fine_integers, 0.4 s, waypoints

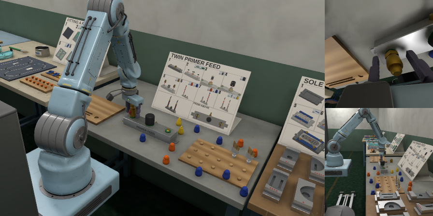R 510 120 59, 0 0 -100, -21 -98 0, 56. Base. Camera -341 -562 662, 76 45 -47, 54 -84 7
50954,12048,5881,31213,-3239,16,5638,0,0,0

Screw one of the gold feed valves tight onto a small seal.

49642,12027,5859,31133,3933,48,5639,-1,-5,-3
